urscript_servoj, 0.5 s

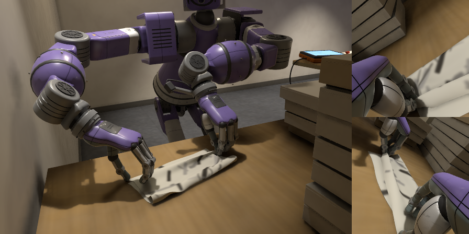R joints -50 112 69 67 149 -60 -86, 568 -386 19, 9 17 -98, 47 86 19, 30, tips 15 25 124, 21 70 125, 4 70 125, -13 70 121. L joints 118 -11 -92 78 43 -97 101, 541 -167 17, 3 1 -100, -97 -25 -3, 0, tips 15 -47 121, 21 -56 126, 5 -48 123, -13 -48 122. Torso joints 244. Camera 1079 -459 331, -89 30 -34, 34 94 -6
servoj([-0.8733, 1.9509, 1.2056, 1.1612, 2.6018, -1.0530, -1.4936]) # right
rq_move(175) # right
set_thumb([0.015, 0.025, 0.124]) # right
set_index([0.021, 0.070, 0.125]) # right
set_middle([0.004, 0.070, 0.125]) # right
set_ring([-0.013, 0.070, 0.121]) # right
servoj([2.0572, -0.1873, -1.5974, 1.3567, 0.7508, -1.6930, 1.7687]) # left
rq_move(255) # left
set_thumb([0.015, -0.047, 0.121]) # left
set_index([0.021, -0.056, 0.126]) # left
set_middle([0.005, -0.048, 0.123]) # left
set_ring([-0.013, -0.048, 0.122]) # left
set_torso([0.244])

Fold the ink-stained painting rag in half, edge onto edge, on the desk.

servoj([-0.8711, 1.9430, 1.2015, 1.1934, 2.5944, -1.0303, -1.4826]) # right
rq_move(161) # right
set_thumb([0.013, 0.020, 0.125]) # right
set_index([0.021, 0.071, 0.125]) # right
servoj([2.0845, -0.1836, -1.6389, 1.4335, 0.6731, -1.7461, 1.8304]) # left
set_thumb([0.020, -0.076, 0.103]) # left
set_index([0.019, -0.030, 0.113]) # left
set_middle([0.005, -0.042, 0.119]) # left
